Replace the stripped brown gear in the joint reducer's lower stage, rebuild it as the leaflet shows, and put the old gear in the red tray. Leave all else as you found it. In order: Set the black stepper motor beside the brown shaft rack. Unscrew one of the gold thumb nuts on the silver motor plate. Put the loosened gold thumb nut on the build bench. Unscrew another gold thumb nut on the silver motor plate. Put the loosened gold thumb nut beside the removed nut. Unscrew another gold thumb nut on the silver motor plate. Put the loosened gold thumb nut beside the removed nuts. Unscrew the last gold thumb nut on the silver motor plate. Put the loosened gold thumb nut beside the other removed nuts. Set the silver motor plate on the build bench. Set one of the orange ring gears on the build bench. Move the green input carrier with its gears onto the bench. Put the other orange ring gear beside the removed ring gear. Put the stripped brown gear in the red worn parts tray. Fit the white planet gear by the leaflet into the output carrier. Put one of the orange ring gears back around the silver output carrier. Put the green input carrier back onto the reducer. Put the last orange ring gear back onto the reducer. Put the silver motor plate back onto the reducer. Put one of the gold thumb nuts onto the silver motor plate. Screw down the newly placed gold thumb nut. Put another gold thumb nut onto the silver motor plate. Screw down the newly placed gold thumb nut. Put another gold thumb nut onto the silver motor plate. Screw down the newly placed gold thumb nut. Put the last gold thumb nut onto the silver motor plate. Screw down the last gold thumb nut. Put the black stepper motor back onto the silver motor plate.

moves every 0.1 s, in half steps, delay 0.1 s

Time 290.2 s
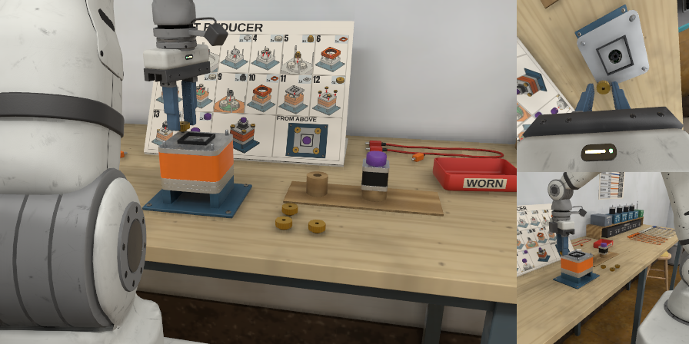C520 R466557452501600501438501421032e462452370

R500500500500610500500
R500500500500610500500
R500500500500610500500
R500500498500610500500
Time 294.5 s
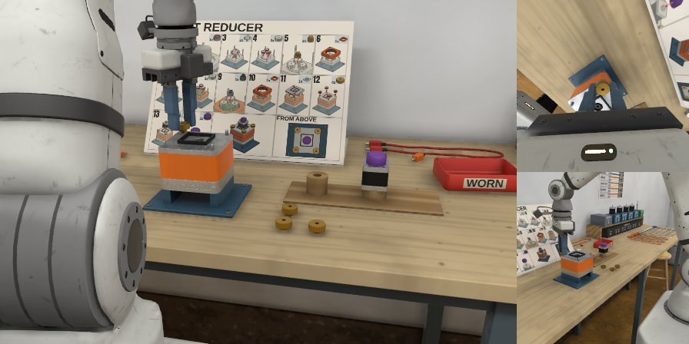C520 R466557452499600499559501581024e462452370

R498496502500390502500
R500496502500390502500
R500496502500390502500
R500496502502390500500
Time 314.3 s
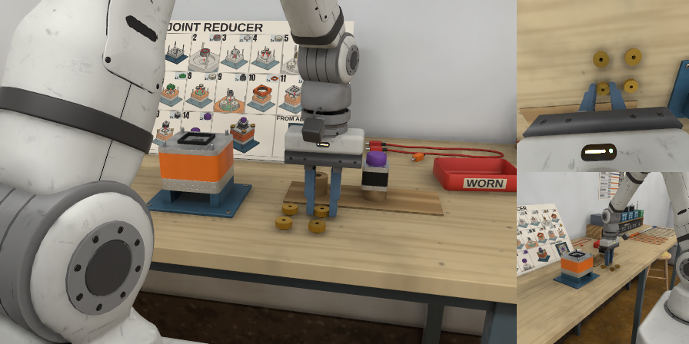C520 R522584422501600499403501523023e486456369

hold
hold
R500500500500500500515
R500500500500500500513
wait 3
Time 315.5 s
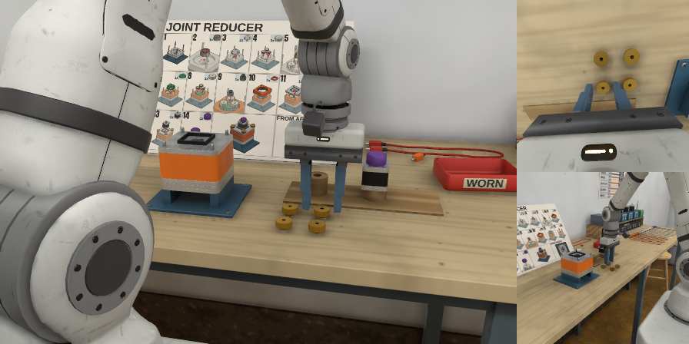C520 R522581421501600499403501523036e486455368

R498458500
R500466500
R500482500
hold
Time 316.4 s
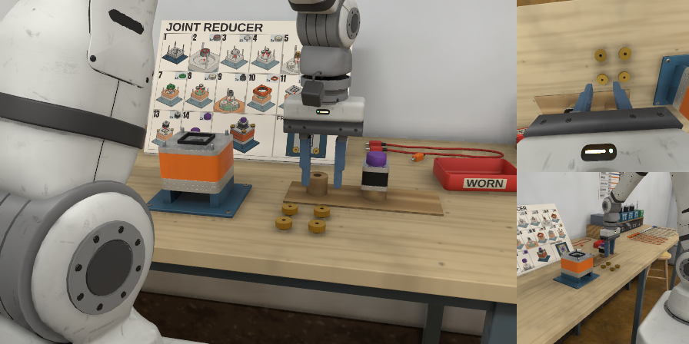C520 R521571422501600499403501523041e482452362

R479438504500500500540
R471428507500500500540
R459426509500500500540
R444438518500500500538
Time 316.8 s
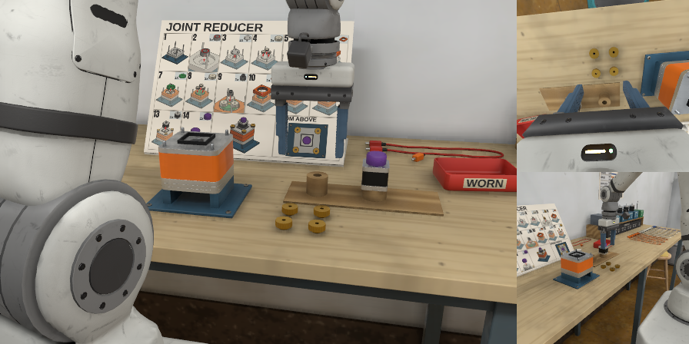C520 R516558423501600499403501523077e476449356

R430458526
R422480533
R419492537
R417498539
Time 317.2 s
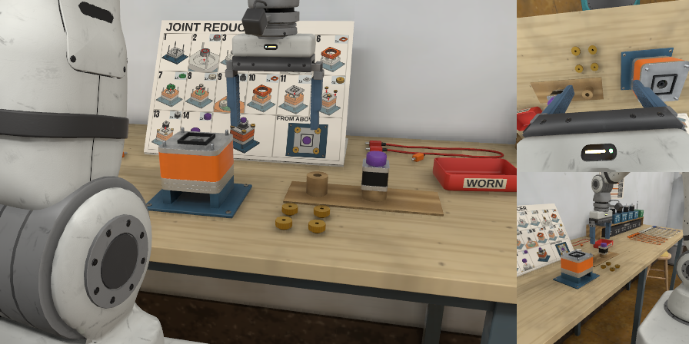C520 R502550428502600499403502523110e470447352

R415498540
R415498538
R417500535
R424506529
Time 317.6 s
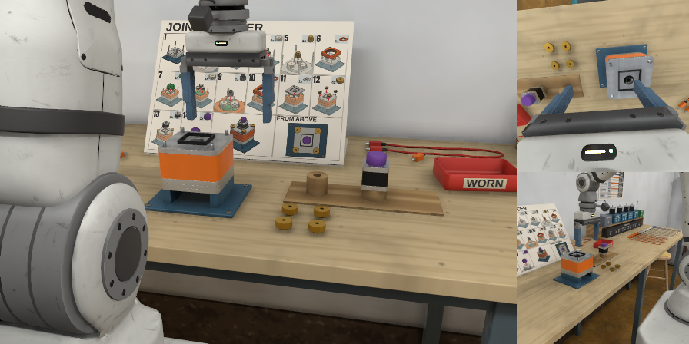C520 R484550436502600499403502523110e466447355

R437514525
R460524515
R483528506
R498520500
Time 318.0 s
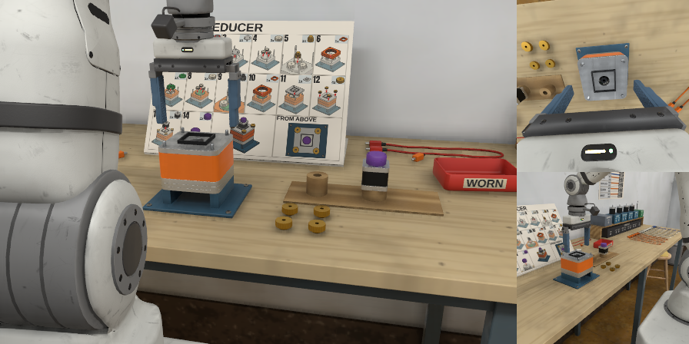C520 R473553440502600499403502523110e464448359

hold
hold
R500500500
R500502500
R500510500
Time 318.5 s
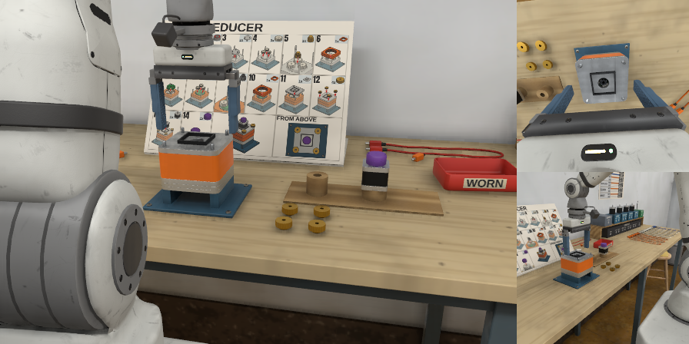C520 R473555440501600499403501523110e464449360

R500520500
R500528500
R498526500
R498516500502502500500
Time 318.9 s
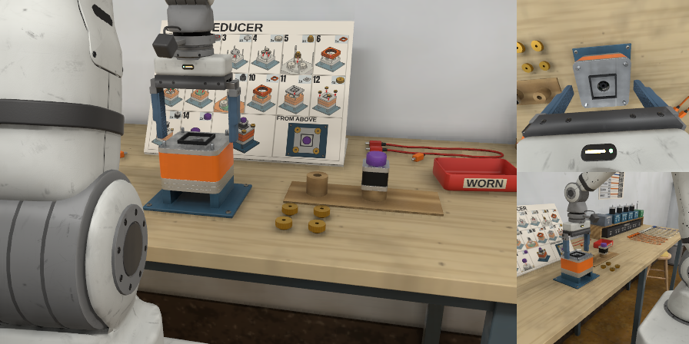C520 R473559440501600499403501523110e464449362

hold
hold
hold
R500500500500500500495
R500502500
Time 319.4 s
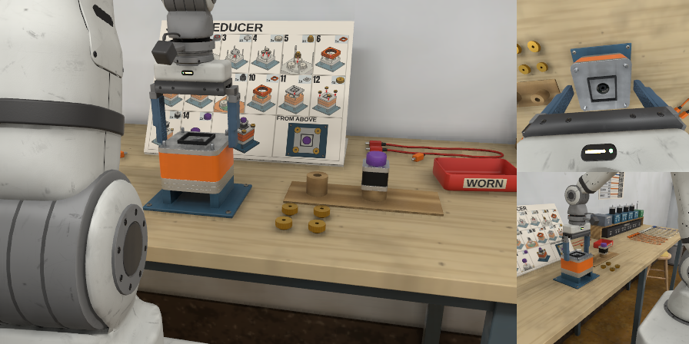C520 R473561440501600500403501524110e464450363

R500502500500498500500
hold
hold
hold
hold
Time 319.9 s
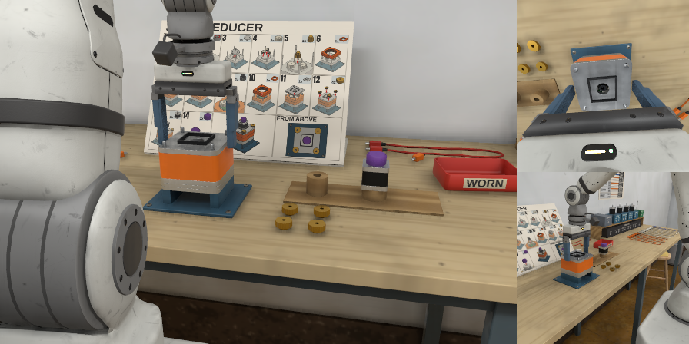C520 R473561440501600500403501523105e464450363

R500498500500500500495
hold
R500500500500500500495
hold
R500500500500500500495
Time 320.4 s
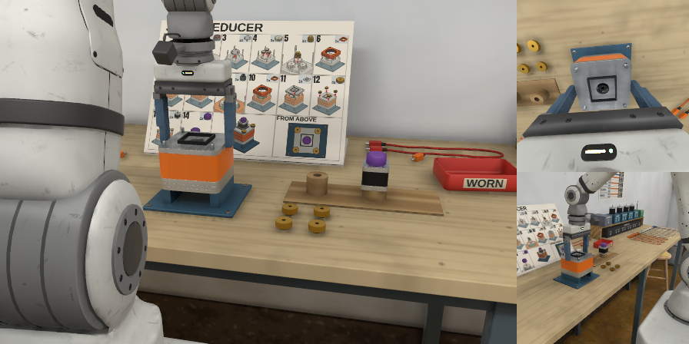C520 R473561440501600500403501523098e464450363

hold
R500500500500500500495
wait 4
R500496500
R500494500
R500492500
R498490500
R498490500
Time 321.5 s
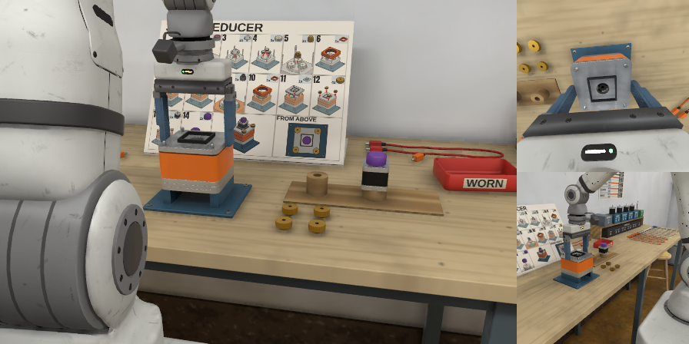C520 R473560440501600500403501523098e464450362

R500490500
R500492500
R500490500
R500490500
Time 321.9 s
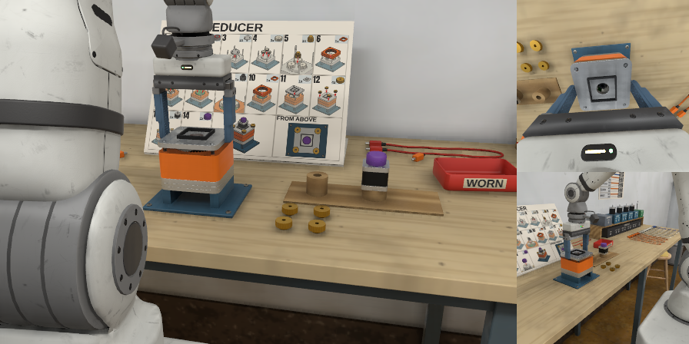C520 R473559440501600500403501523098e464449362

hold
R500496502
hold
hold
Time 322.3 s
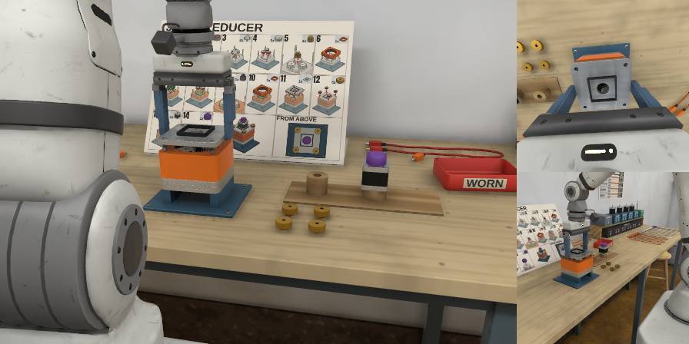C520 R473558440501600499403501523098e464449361

R498486502
R496476504
R487468511
R474472519
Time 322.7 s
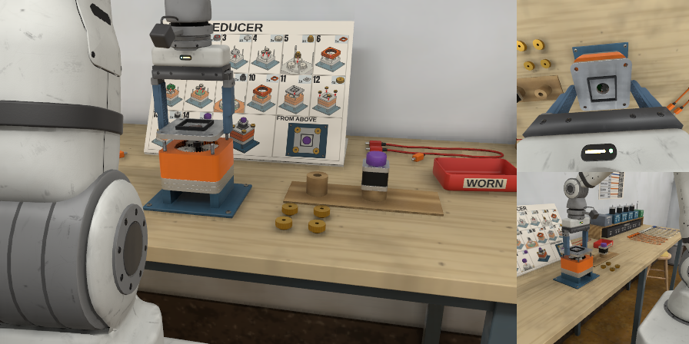C520 R472555441501600500403501523098e464449360

R458480535
R444492546
R438498551
R436498551
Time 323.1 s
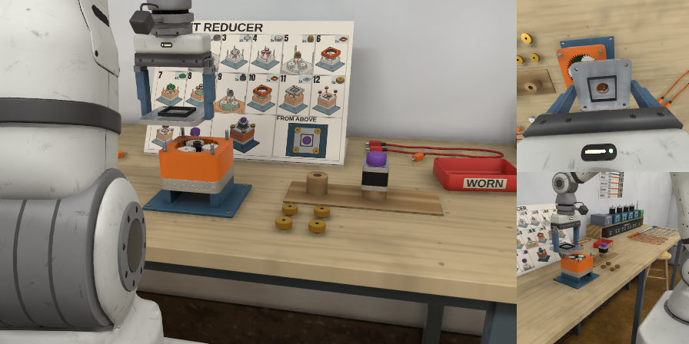C520 R463551448501600499403502523098e462450364

R438498551
R438498551
R440500551
R442502550
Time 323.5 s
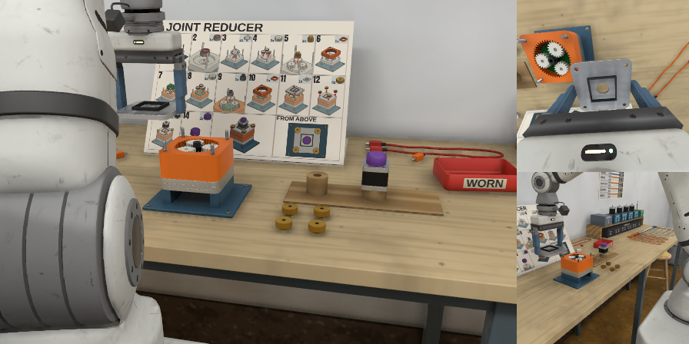C520 R450551459501600499403501523098e458454373

R450520545
R460542536
R476562519
R489574507
